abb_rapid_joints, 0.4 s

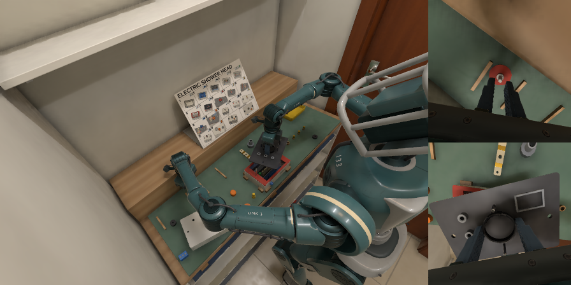R joints 95 18 -91 100 -86 89 61, 413 -13 172, 0 0 -100, 35 -94 0, 55. L joints 82 40 -91 55 -91 82 37, 587 356 66, -1 0 -100, 37 -93 -1, 18. Torso joints 380. Base. Camera 48 534 936, 56 -38 -74, -66 -74 -13
T_ROB_R: MoveAbsJ [94.8,18.4,-91.1,100.3,-85.6,89.4,61.3], vmax, fine, tool0;
T_ROB_R: g_MoveTo 55.3;
T_ROB_L: MoveAbsJ [82.1,40.1,-91.4,55.1,-91.4,81.7,36.9], vmax, fine, tool0;
T_ROB_L: g_MoveTo 17.8;
Set_torso [380.4];
Set_base [0.0,0.0,0.0];

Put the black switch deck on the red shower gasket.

T_ROB_R: MoveAbsJ [93.7,14.6,-92.3,100.3,-86.6,87.7,85.0], vmax, fine, tool0;
T_ROB_R: g_MoveTo 45.8;
T_ROB_L: MoveAbsJ [81.6,40.0,-91.5,55.2,-91.6,80.9,36.8], vmax, fine, tool0;
Set_base [-0.1,0.1,0.0];
